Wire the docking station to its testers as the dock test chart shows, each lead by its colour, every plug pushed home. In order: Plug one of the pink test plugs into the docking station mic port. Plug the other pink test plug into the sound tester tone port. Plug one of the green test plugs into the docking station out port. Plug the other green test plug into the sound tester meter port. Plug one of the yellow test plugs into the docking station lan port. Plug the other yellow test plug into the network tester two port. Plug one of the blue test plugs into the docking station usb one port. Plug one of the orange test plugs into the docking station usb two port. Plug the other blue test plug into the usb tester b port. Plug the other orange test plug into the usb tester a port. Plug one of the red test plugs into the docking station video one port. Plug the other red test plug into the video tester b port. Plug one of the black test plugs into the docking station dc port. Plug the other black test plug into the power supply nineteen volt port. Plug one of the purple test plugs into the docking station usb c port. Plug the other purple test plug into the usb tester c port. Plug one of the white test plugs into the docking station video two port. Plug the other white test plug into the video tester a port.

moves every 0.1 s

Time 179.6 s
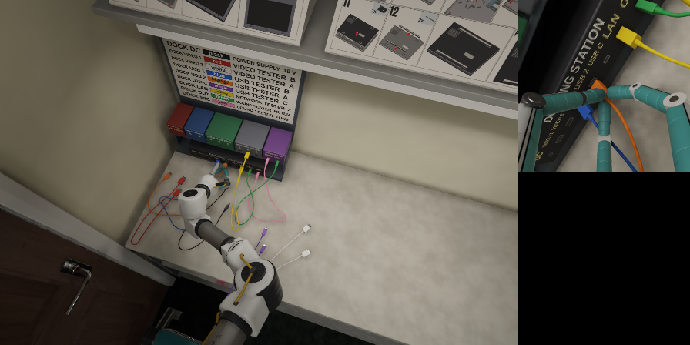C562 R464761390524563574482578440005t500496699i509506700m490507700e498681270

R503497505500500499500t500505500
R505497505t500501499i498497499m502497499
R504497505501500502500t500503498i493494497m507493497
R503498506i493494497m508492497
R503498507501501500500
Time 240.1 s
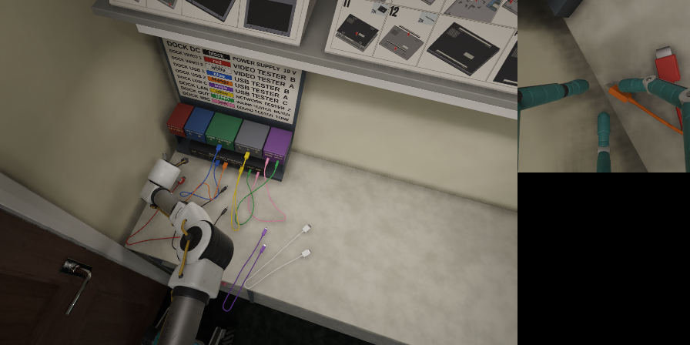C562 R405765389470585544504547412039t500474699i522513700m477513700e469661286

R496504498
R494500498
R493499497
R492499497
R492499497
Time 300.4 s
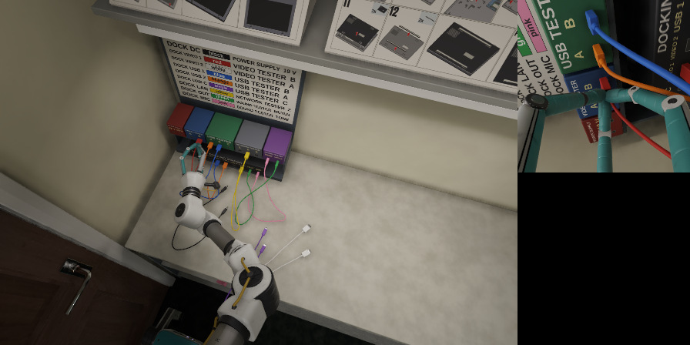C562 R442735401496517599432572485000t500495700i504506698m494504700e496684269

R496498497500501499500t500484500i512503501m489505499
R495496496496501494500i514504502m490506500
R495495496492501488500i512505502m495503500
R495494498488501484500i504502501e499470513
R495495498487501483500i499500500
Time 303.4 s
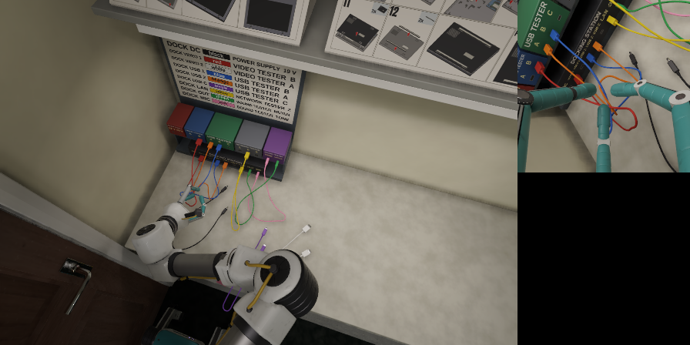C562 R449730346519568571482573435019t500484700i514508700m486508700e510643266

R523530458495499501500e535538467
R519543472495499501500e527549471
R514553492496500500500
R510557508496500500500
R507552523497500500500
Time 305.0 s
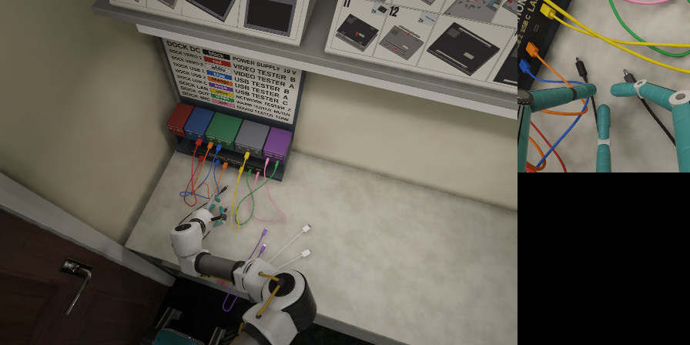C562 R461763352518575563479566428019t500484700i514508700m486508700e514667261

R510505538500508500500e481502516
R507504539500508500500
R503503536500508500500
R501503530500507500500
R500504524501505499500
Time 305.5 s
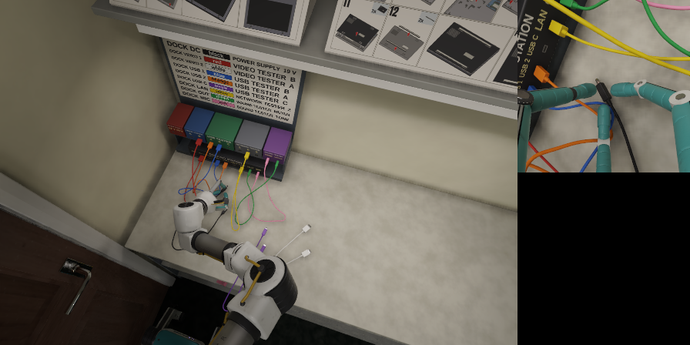C562 R464766369525576560470565431019t500484700i514508700m486508700e504669269

R501506517501503499500
R501508511
R502508507500501500500
R501507505
hold
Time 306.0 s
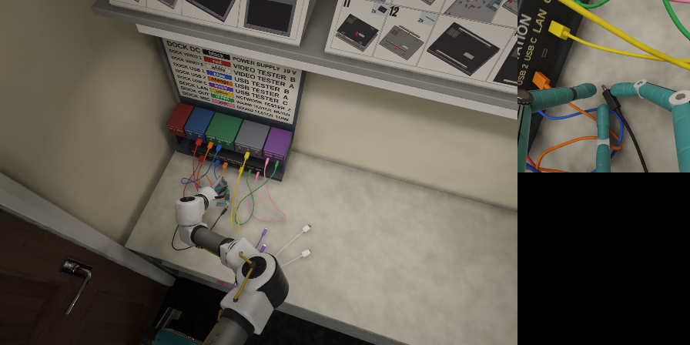C562 R465769374527575560469566431019t500484700i514508700m486507700e500671271

R499502501
hold
hold
R500500500m499502500
hold
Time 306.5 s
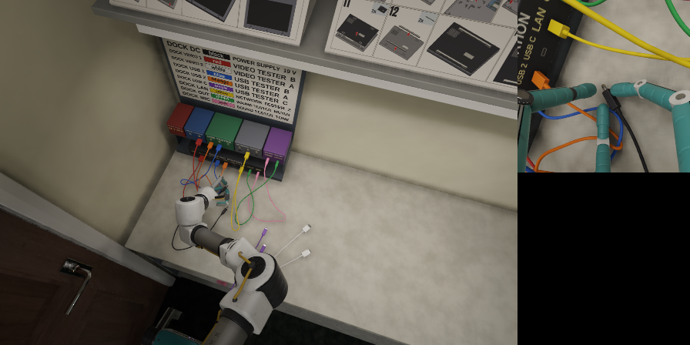C562 R465770374527575560469566431019t500484700i514508700m487507699e499672271

Rm498503501
Rt500504500i498498500m501501501
R500500499500499499500t500506500i496497500m503499501
R500501499t500506500i496497500
R501501499500499500500t500506500i495498500m504499501
R500500499500499500500t500506500i495498500m505499500
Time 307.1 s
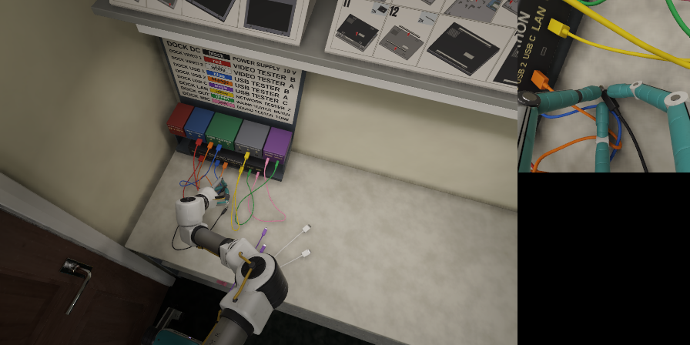C562 R465770374526575560469566431009t500491700i510505700m488505699e500672271

Rt500506500i499500500m501502500
Rt500506499
Rt500502499i496498499m504500499
Rt500505497i490495496m510497497
R500498499t500507497i488493496m512495497
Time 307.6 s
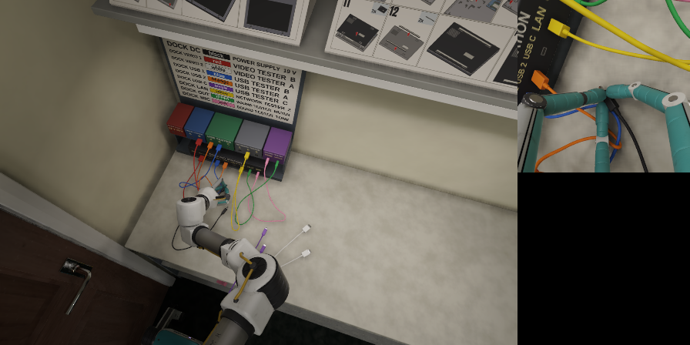C562 R465770374526575561470566431004t500497699i509504700m489504699e500672271

R501495499t500508497i487493495m513495496
R502492497
R503490495
R502491492
R502493490
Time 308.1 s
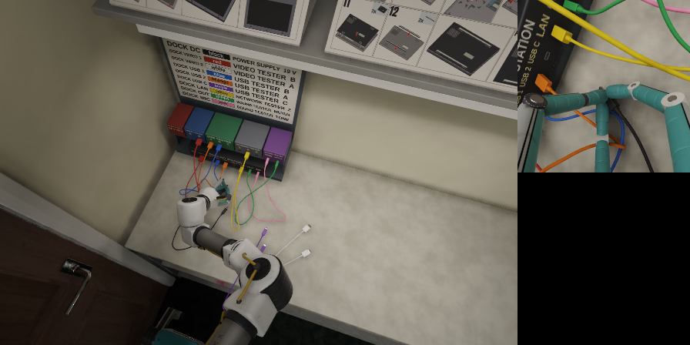C562 R467767372526575560470566431002t500499698i509504700m490504700e502670270

R501496492
R500497495
hold
hold
hold
R496499492
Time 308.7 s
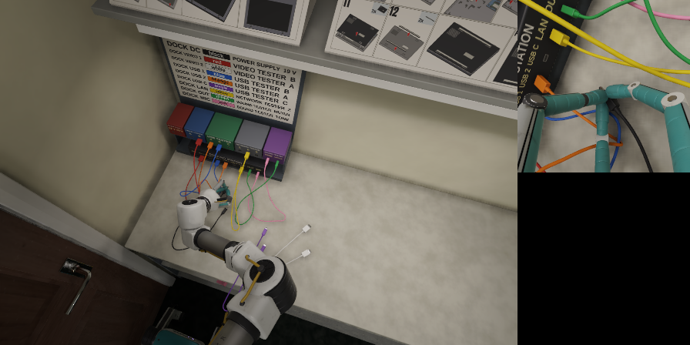C562 R467767370526575560470566431002t500499698i509504700m490504699e504669269

R494498483
R490498474500499500500
R488497470e510498493
R485498468500498500500
R484498470
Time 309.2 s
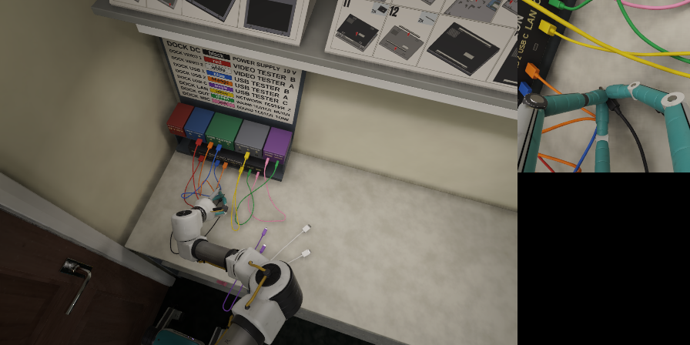C562 R463766361525575561471566431002t500499698i509504700m490504699e507669266

R484500474500498500500
R485502479
R487504485
R489506490
R492507494
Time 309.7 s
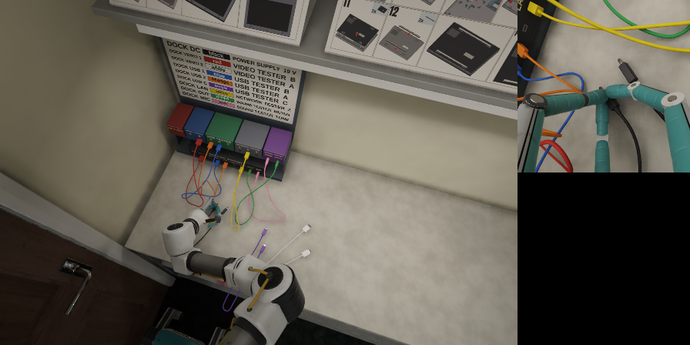C562 R458768352524575561472566430001t500499698i509504700m490504699e508671265

R496506498
R498504500
hold
hold
hold
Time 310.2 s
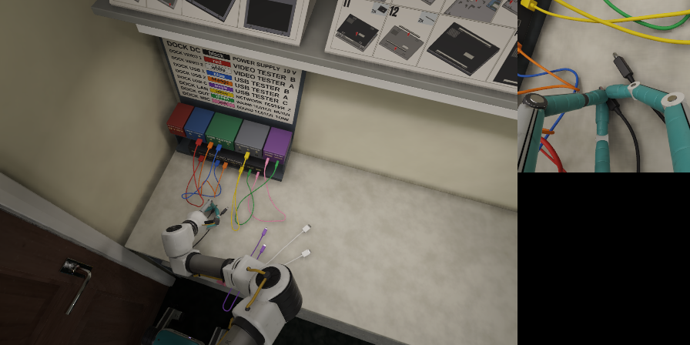C562 R457770352524575561472566430001t500499698i509504700m490504699e507673265

Rt500504498i490495496m509496497
Rt500501500i497498499m503499499
Rt500499500i501500500m499500500
Rt500499500i501501500m499501500
Rt500498500i501501500m499501500
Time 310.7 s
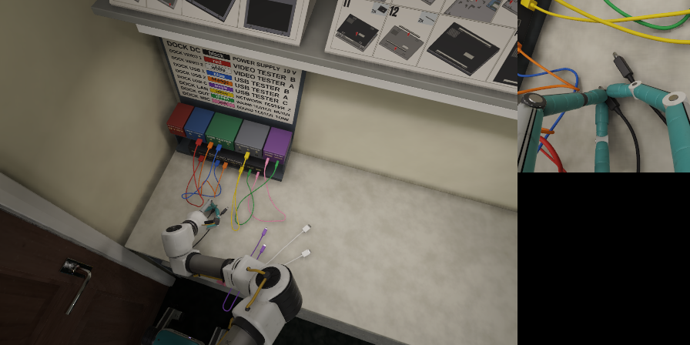C562 R457770352524575561472566430005t500498698i510505700m488504700e507673265

Rt500497500i502501500m498501500
Rt500492500i504503499m496503499
Rt500489501i504503500m495504500
Rt500491501i503502500m498503500
Rt500495501i501501500m501501501
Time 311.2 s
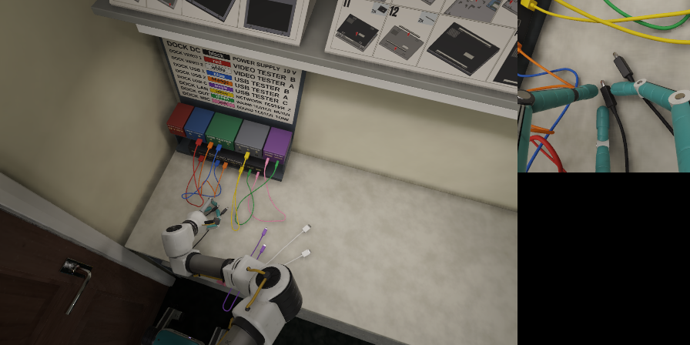C562 R457770352524575561472566430020t500486699i514508700m484508699e507673265

Rt500498500m502500500
hold
R499498498
R498496496502501499500
R497493494503502498500
R495491490505503497500
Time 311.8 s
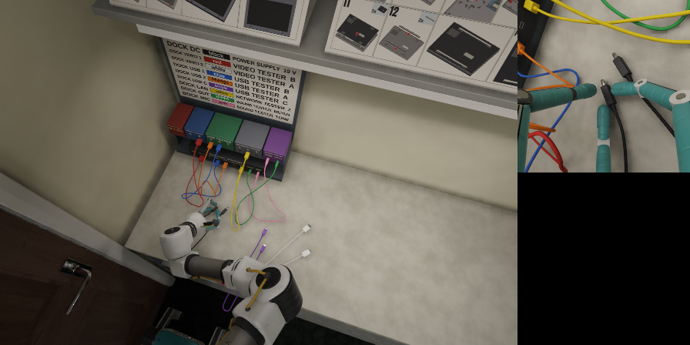C562 R457768351526574563472568432020t500484699i515508700m485508700e507673265

R494489488506504497500
R492489484507505497500
R490489481508505497500
R490490480508505496500e492509503
R491492482507505496500
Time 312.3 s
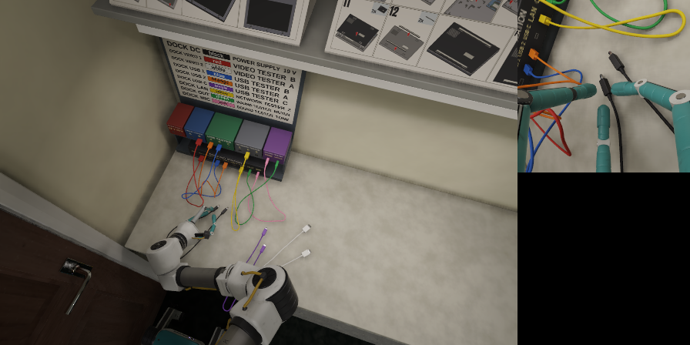C562 R454764344533565568471576442020t500484699i515508700m486508700e505677265

R494494488505504497500
hold
R499498498
hold
hold
R497503505500507500500
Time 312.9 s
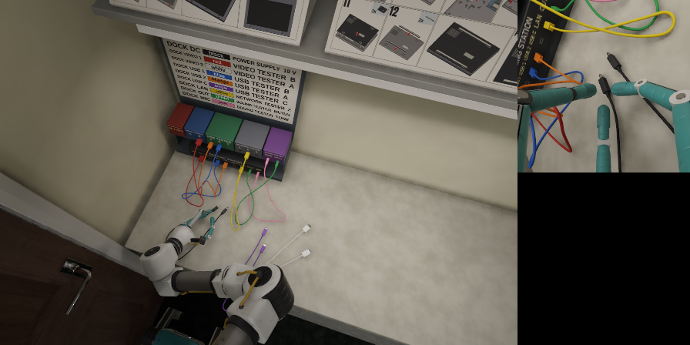C562 R453763342536562569471578445020t500484699i515508700m486508700e503678266

R496507511500515500500
R493511516500520500500
R493511516500521500500
R496511514500517500500
R499510511500512500500
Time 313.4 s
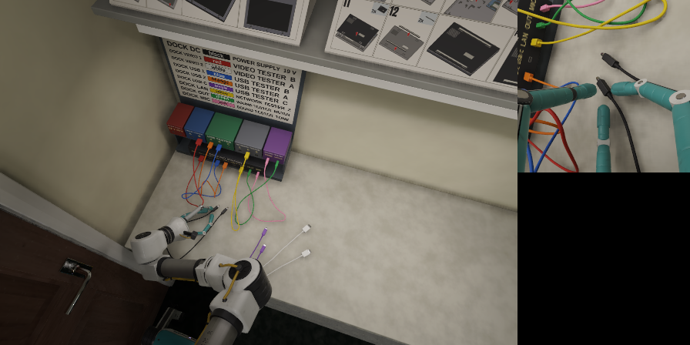C562 R453766346551563559459578453020t500484699i515508700m486508700e490686272

R502510507
R502508505
R501505502
hold
Ri499501500
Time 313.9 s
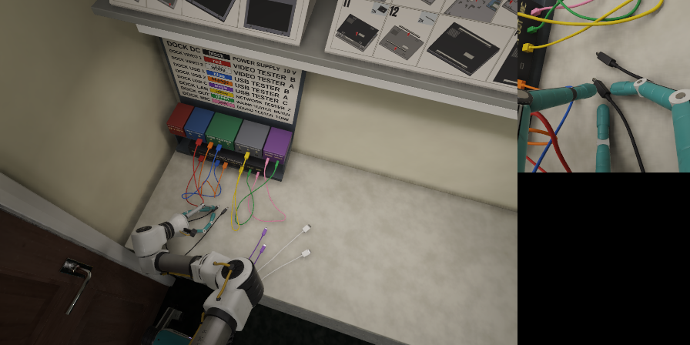C562 R454770349555563555455578456019t500484699i514507699m486507699e487688272

Ri499502500
hold
Rt500502500i497500500m502500500
R499502500t500505500i495499500m504499500
R499503499
Rt500505500i496499500m504499500
Rt500504500i496499500m504500500
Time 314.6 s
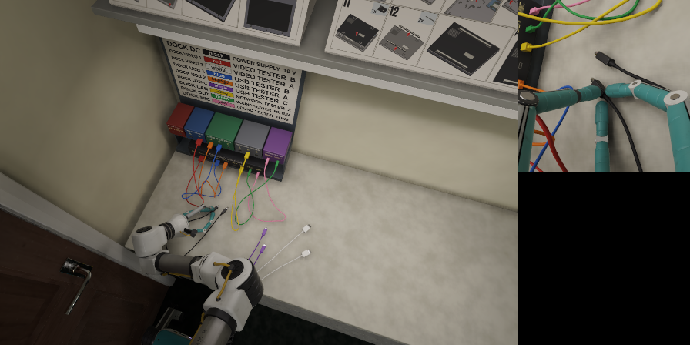C562 R454771349555563555455578456008t500490699i510503699m490504699e487689272

Rt500504500i496500500
R499500500t500505500i496500500m504500500
Rt500499500i500502500m503500501
Rt500499500m503500501
Rm504499500
Rm505498500
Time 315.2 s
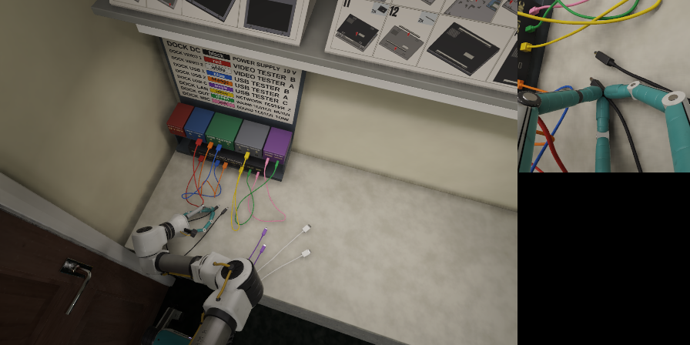C562 R454771349555563555455578456003t500491700i508503699m494502700e487689272

R499498499m505498500
R499496499t500502499i499502500m502500499
R499492499t500507498i494499498m507497497
R499489500i493498498
R499486500
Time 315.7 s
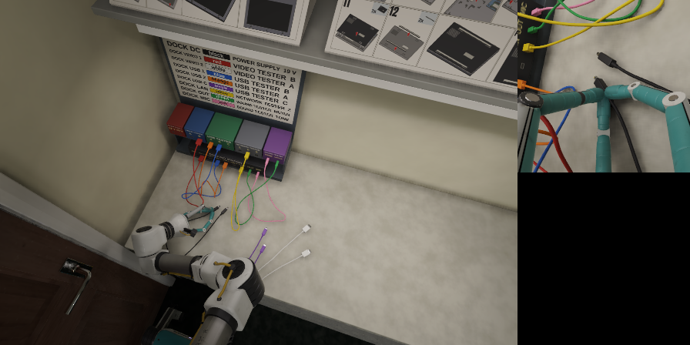C562 R454769349555563555455578456000t500495699i508503699m497502699e487688272

R499485500t500502499m505497498
R498488500
Rt500503499
hold
Rt500504499m506496497
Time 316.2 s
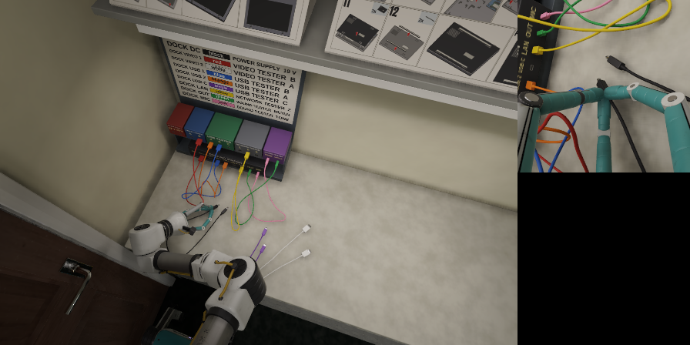C562 R454766349555563555455578456000t500494699i507503699m497502700e488686272

hold
R498498497
R493497486501496499500e505497499
R486495473502490498500
R478492462504485497500
R471489458505482496500
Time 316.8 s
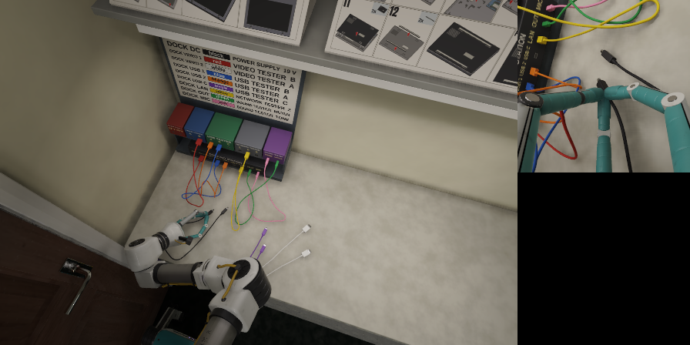C562 R448764341549560563462580453000t500494699i507503699m496503700e491685271

R460489467505482496500
R452490481504484497500
R445493498504486498500e472501513
R443496509504487498500e466501515
R442497518504487498500e463499516
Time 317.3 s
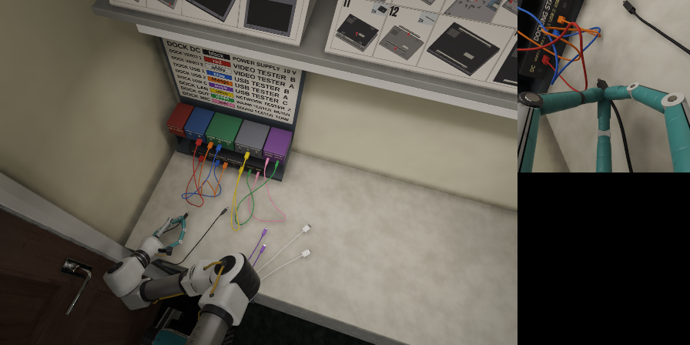C562 R426760337535553577477585452000t500494699i507503699m496503700e484686275

R445497524504488498500e464499514
R455498535504489498500e469495513
R469500545504491498500e477496509
R489503553505493498500e492504500
R506506556505495499500e501507496
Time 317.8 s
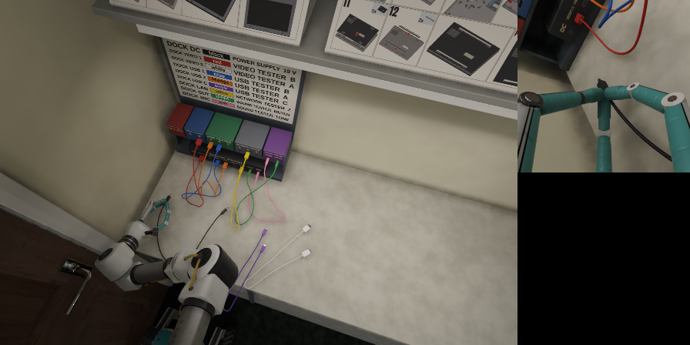C562 R411760356526547584487588455000t500494699i507503699m496503700e471686279

R517508552505496499500e506509494
R519508546504497499500e507512493
R516506537503497500500e506511494
R512504528503498500500
R507502516
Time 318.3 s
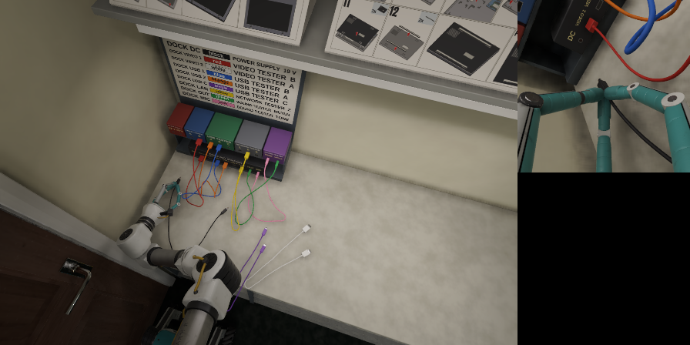C562 R418763374523542588489591459000t500494699i507503699m496503700e472690277

R503500507
hold
hold
hold
R505496508501500499500
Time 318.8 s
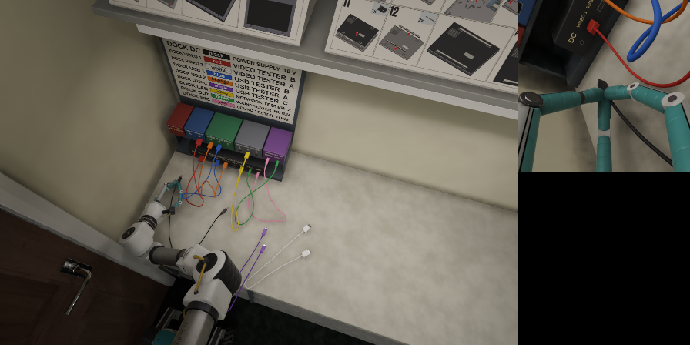C562 R419763375523542588489591460000t500494699i507503699m496503700e473690277

R511493516502499498500
R518489527503499498500
R520488532503499498500
R520489533503499498500e503498500
R517493530503499498500e501505497
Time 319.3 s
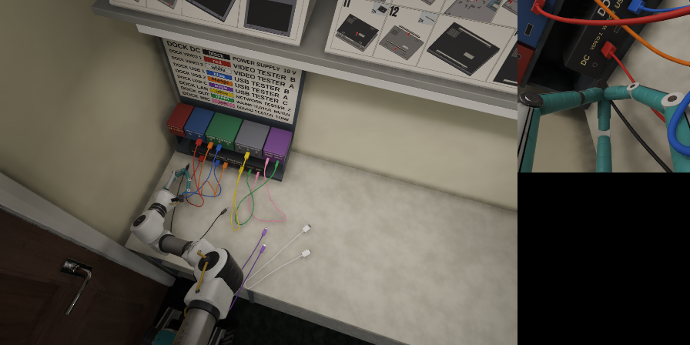C562 R427759388523537590492593463000t500494699i507503699m496503700e474688277

R513497524e499507497
R508500519
R504501515
R501501511
R500501506
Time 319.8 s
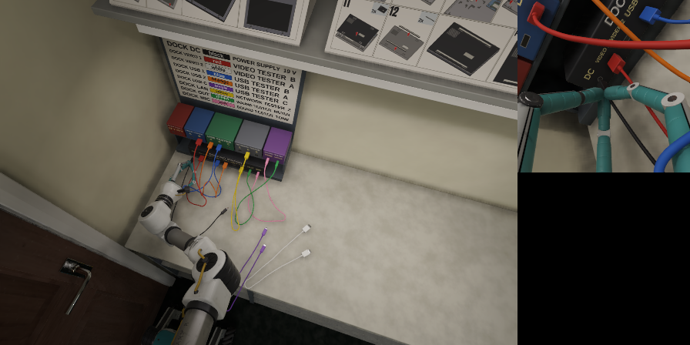C562 R430759395523536590493593464000t500494699i507503699m496503700e472690277

hold
R499499500
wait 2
R498501503
R498503506
R498504507
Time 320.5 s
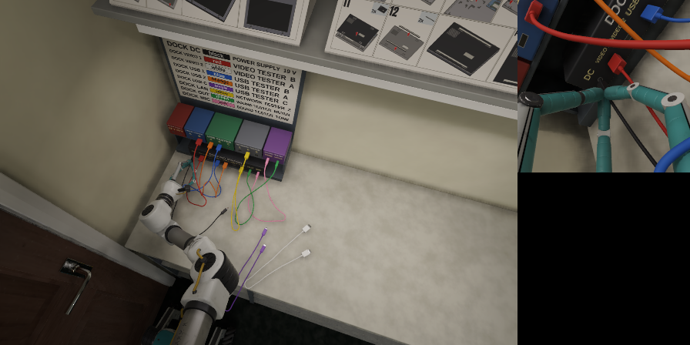C562 R430760397523536590493593465000t500494699i507503699m496503700e471691277

R499503506
R499502504
R500502503
R500501503
R501499503
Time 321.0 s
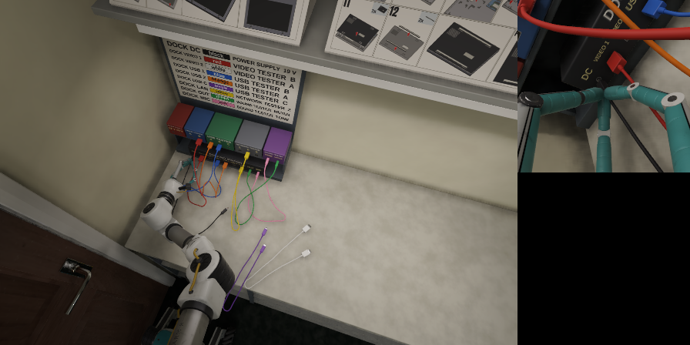C562 R430762399523536590493593464000t500494699i507503699m496503700e468692277

R501498504
R501497504i495497498
R501497505
R501497505
hold
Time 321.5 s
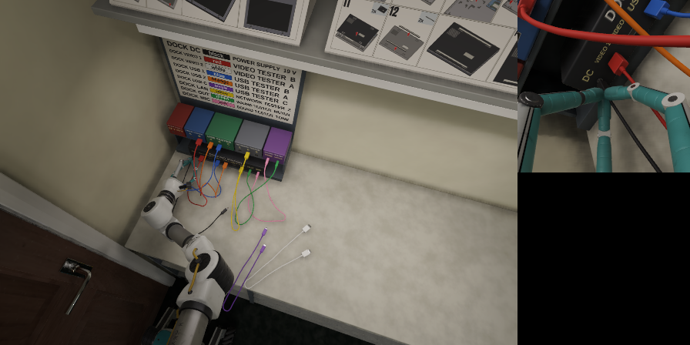C562 R430762400523536590493593464000t500494699i506504698m496503699e468692277

hold
hold
R502497504
R503496505
R504496506501500502500
R505497507502500504500
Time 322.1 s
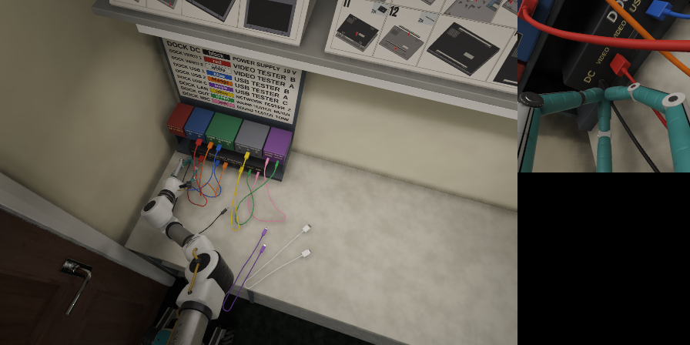C562 R430761400523537590493593464000t500495699i506504698m496503699e468692277

R504498508500500499500i495497499
R503498508499500493500
R502497508499500494500
R504497508501500499500
R505497509
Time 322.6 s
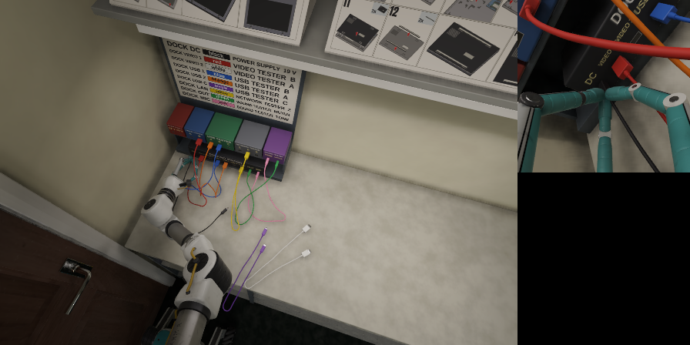C562 R431761402523537590495593463000t500495699i507505698m496504699e467691278

R506497510501500502500
R506497512501501501500
R506497513
hold
hold
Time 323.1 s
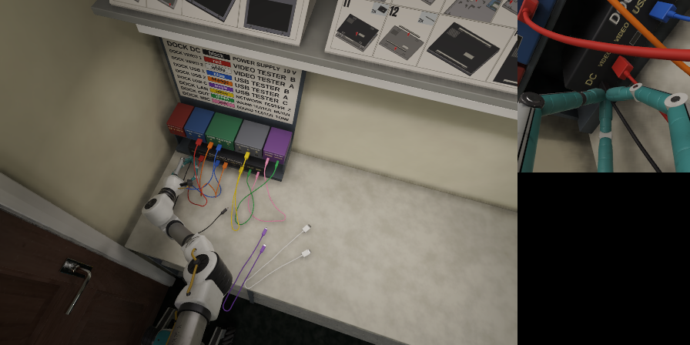C562 R431761402522537590493593463000t500496699i507506698m496505699e467692278

hold
R504498508t500500499i496496500m505494499
R502499504t500494501i502499501m498498500
R500500501t500487501i509503501m489503500
R498500498t500486501i511504501m487505500
R496498493i511505502m488506501
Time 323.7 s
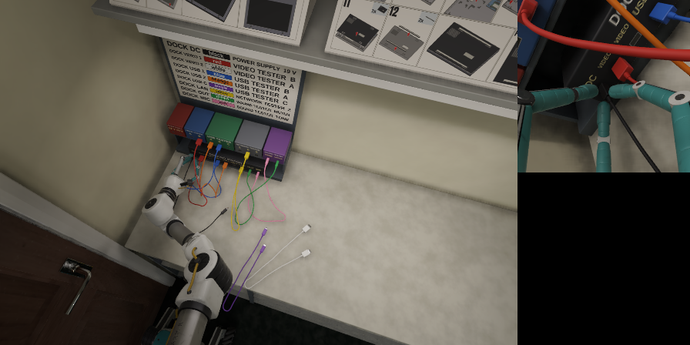C562 R431761402523537590493593464014t500486699i511507698m490506699e467692277

R495493489t500496500i508504501m495503500
R495487488m499501500
R495485490e509489503
R495488492i498500500
Ri497499500
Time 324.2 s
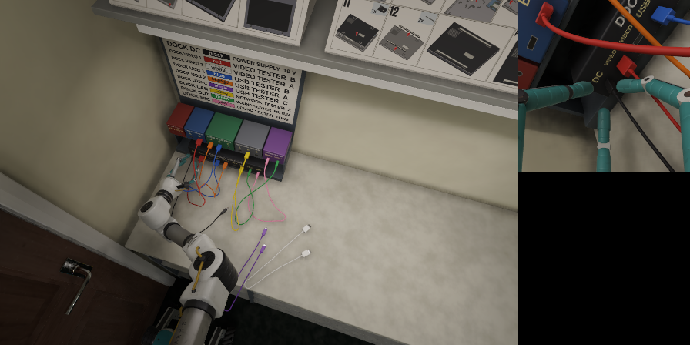C562 R430758399523536590493593464031t500479699i521512700m482511699e471689278

hold
hold
hold
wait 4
R493499487499500500500t500504500i496498500m503498500
R487499474498501501500
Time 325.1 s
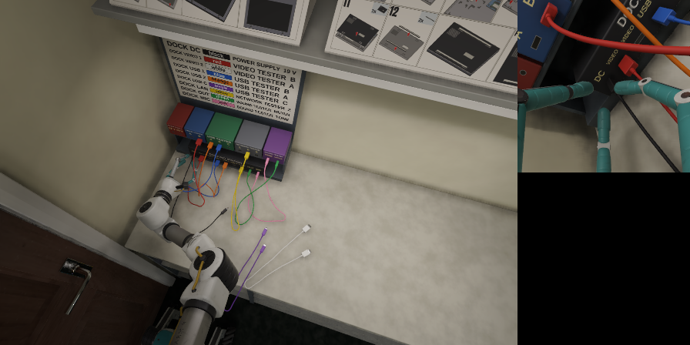C562 R429757397523536590493593464027t500480699i517510700m483510699e471689278

R482499459497501501500t500504499i495497498m504497499
R479499450496502501500t500513496i484490494m516491494
R477497445495503502500t500502499i497498499m503499499e509502496
R475495444495503502500t500506499i492496498m507496498
R474494443495503502500t500493503i509505504m492505504
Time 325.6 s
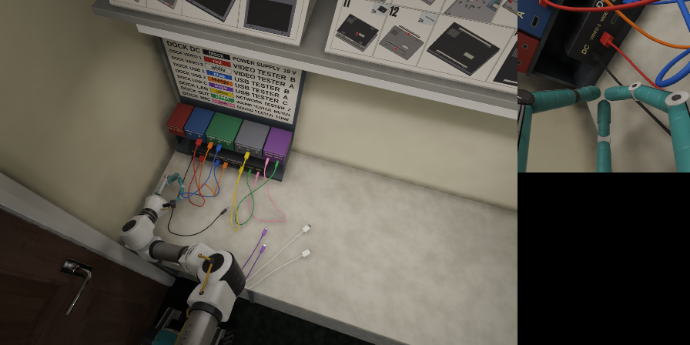C562 R420756376524543587489590459006t500489697i507504697m492505697e476690276

R474495442495503501500
R476495441495503502500
R481496440495503502500t500498500e500510495
R495497442495505502500
R510498445495508502500
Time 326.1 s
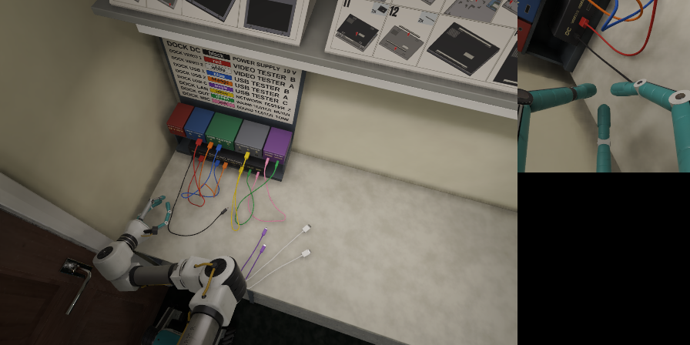C562 R411755350526550583484587452020t500484699i514508700m486508700e477694274

R528498454495512502500
R540498463495515502500
R549499474495517502500
R552500483495518502500
R553502492495518502500
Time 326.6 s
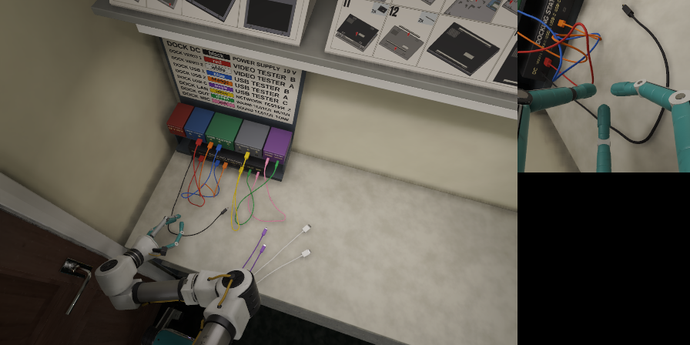C562 R429756334540557572471582451020t500484699i514508700m486508700e487698266

R550505499495516502500e523498488
R543506504496514502500e519496491
R534505507497511501500
R521503505
hold
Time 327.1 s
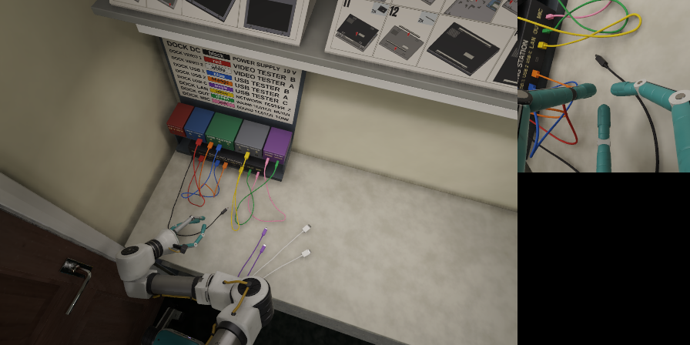C562 R448759334551563559459578453020t500484699i514508700m486508700e494697262

hold
R499499500
hold
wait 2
R507505505500501500500
R515511512
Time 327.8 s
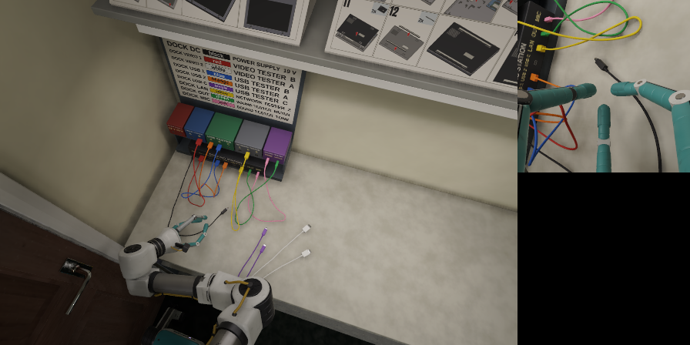C562 R450760335552563559459578453020t500484699i514508700m486508700e495697262

R523516518500502500500
R525516521
R523515519
R521514516500501500500
R516513512
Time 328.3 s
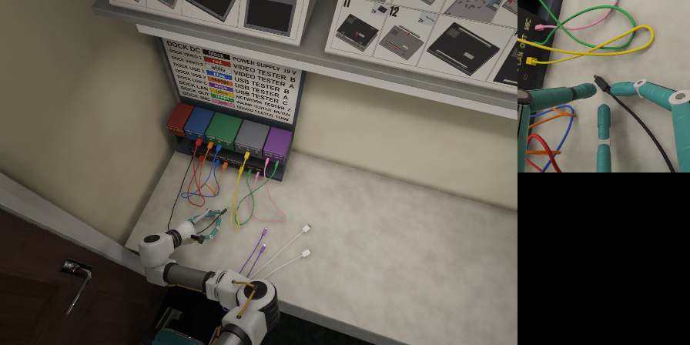C562 R461767343553563557458578454020t500484699i514508700m486508700e498697261

R511512509
R505509507
R502507504
R500504502
hold
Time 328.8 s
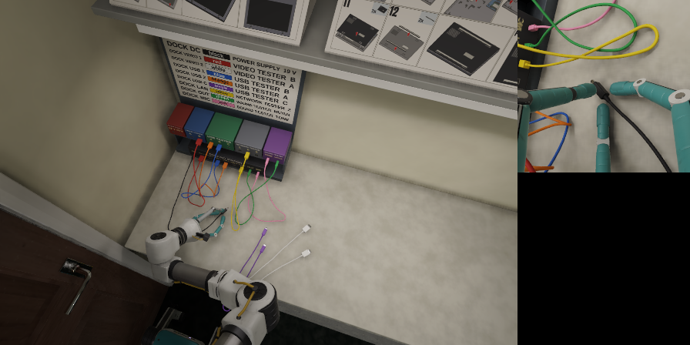C562 R463770346553563557458578454018t500484699i514506700m487507699e498697260

Ri500502500
hold
Ri500503500m498503501
Rt500502500i497501500m502501501
R499502501t500505500i495500500m504499500
R499503501
Rt500505500i496499500m504499500
Rt500505500i496500501m504500501
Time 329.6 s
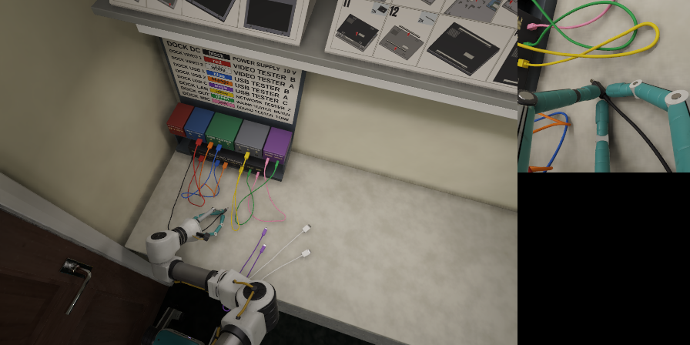C562 R463771346553563557457578454009t500489699i510503699m490503699e497698260

Rt500505500m504500501
Rt500505500i495500500m504500500
Rt500502499i496500499m504500499
Rt500504498i493498497m507498497
Rt500506497i492498497m508497497
Rt500506498
R499498499
R499495500
R499492500
